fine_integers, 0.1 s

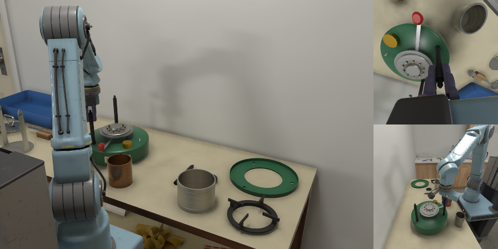R 418 252 169, 0 0 -100, -67 74 0, 12. Camera -472 -569 668, 81 41 -41, 46 -89 1
41832,25201,16932,11334,-29272,17,1225

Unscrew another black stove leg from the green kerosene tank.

42104,25372,16932,17674,-25944,25,10
